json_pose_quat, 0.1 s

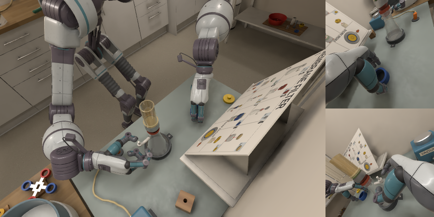R 608 -472 958, 25 93 -26, 97 -26 1, 28, tips 24 24 133, 25 91 135, 8 54 92. L 688 -199 876, 0 0 -100, -40 92 0, 79, tips 21 -8 153, 30 -108 154, 6 -108 155. Camera 848 -641 1525, -37 47 -80, 86 51 -9
{"right": {"position": [0.608, -0.472, 0.958], "rotation": [0.367, -0.629, -0.484, -0.484], "gripper": 0.028, "thumb": [0.024, 0.024, 0.133], "index": [0.025, 0.091, 0.135], "middle": [0.008, 0.054, 0.092]}, "left": {"position": [0.688, -0.199, 0.876], "rotation": [0.002, -0.206, 0.979, 0.001], "gripper": 0.079, "thumb": [0.021, -0.008, 0.153], "index": [0.030, -0.108, 0.154], "middle": [0.006, -0.108, 0.155]}}

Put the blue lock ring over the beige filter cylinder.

{"right": {"gripper": 0.029, "middle": [0.008, 0.054, 0.093]}, "left": {"position": [0.688, -0.199, 0.873], "rotation": [0.002, -0.206, 0.979, 0.000], "gripper": 0.080, "thumb": [0.021, -0.009, 0.153], "middle": [0.006, -0.107, 0.155]}}
